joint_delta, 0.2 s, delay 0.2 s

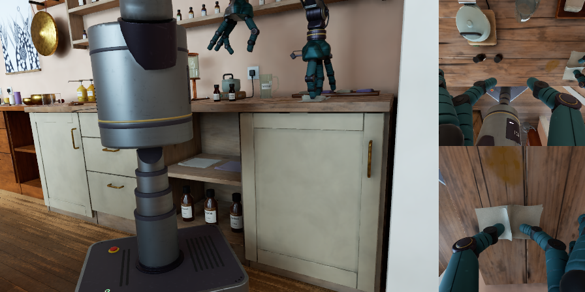R joints -17 69 0 71 -26 49 -5, 780 75 936, -1 0 -100, 76 64 -1, 39, tips 0 -34 232, 37 162 208, 0 33 235, -37 163 207. L joints -40 23 -65 120 3 42 112, 523 380 1179, 0 0 -100, 70 -71 0, 80, tips 0 55 232, 37 -164 206, 0 -53 235, -37 -164 207. Torso joints 241. Camera -14 -1203 992, 24 95 -20, 97 -25 -5

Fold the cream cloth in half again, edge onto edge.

R500496499509499495501500t500499500i500502499m500499500r500501499 L500500500500500500500501t500500500m500500500
